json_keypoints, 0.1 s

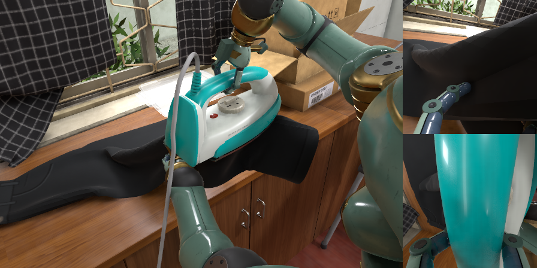R 287 -272 1108, 36 -12 -92, -66 67 -35, 0, tips 0 -4 91, 0 3 92. L 411 -330 910, 36 -89 -28, -90 -41 17, 32, tips 0 39 97, 0 -4 97. Camera 233 253 1357, 15 -82 -55, -99 -14 -6
{"right": {"points": [243.1, -257.3, 1218.8, 293.5, -278.6, 1111.5, 280.3, -265.2, 1104.6], "thumb": [0.0, -4.1, 91.5], "index": [0.0, 3.1, 92.3]}, "left": {"points": [368.1, -223.1, 943.0, 388.1, -340.7, 914.1, 434.3, -319.4, 905.5], "thumb": [0.0, 38.8, 96.7], "index": [0.0, -3.7, 97.4]}}

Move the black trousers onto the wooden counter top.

{"right": {"points": [242.6, -257.4, 1221.6, 292.8, -278.5, 1114.2, 279.6, -265.1, 1107.3], "thumb": [0.0, 17.4, 72.9], "index": [0.0, -27.8, 66.1]}, "left": {"points": [368.0, -222.9, 943.1, 390.5, -339.4, 913.8, 431.8, -320.4, 906.1], "index": [0.0, 2.3, 97.4]}}
